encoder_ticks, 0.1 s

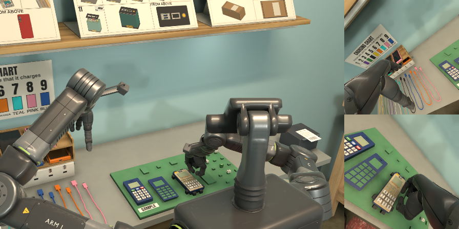R joints 71 45 -59 116 54 -96 52, 480 -189 48, -16 -9 -98, 98 7 -16, 2, tips 18 35 106, 18 59 108, 6 43 74, -10 40 66, -22 39 59. L joints 114 49 -67 106 80 -101 53, 480 217 303, 0 0 -100, -100 0 0, 96, tips 15 12 123, 21 -106 124, 4 -106 125, -13 -107 122, -28 -104 102. Torso joints 233. Base. Camera -423 478 864, 76 -46 -46, -49 -87 6
2851,2565,1378,3364,2658,955,2640,2,18,35,106,18,59,108,6,43,74,-10,40,66,-22,39,59,3344,2604,1283,3251,2962,896,2656,96,15,12,123,21,-106,124,4,-106,125,-13,-107,122,-28,-104,102,233,0,0,2048

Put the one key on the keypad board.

2836,2634,1420,3290,2789,1115,2313,2,18,34,106,18,59,108,6,43,74,-10,40,66,-21,39,60,3344,2604,1283,3250,2962,896,2655,96,15,12,123,21,-106,124,4,-106,125,-13,-107,122,-28,-104,102,233,0,0,2048
